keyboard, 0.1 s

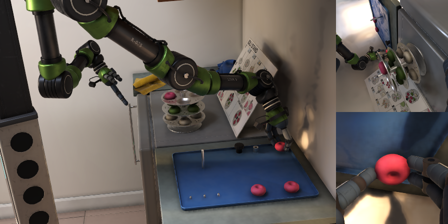R 345 819 1426, 19 98 9, -43 0 90, 37, tips 0 -28 145, 12 26 147, -12 27 146. L -240 718 1756, 57 35 -74, 9 87 48, 126, tips 0 75 145, 12 -74 147, -12 -74 147. Base. Camera 1704, -3 42 91, 100 7 0

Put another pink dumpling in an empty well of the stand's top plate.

R> a5 r12 x15
